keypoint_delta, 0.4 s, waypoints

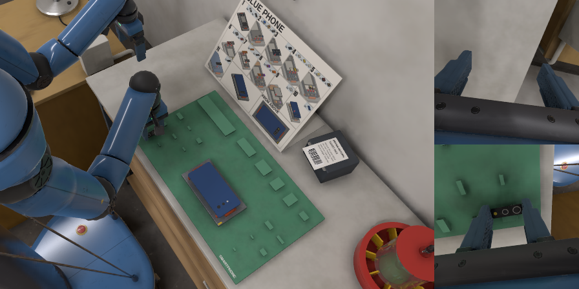R -139 1033 642, 0 100 0, -82 0 -58, 43. L -215 938 896, 0 100 1, -63 0 78, 94. Base. Camera 1069, 5 86 50, 100 -6 0

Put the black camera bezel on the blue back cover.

R602483390496500497505501504 L500500500 B500500500
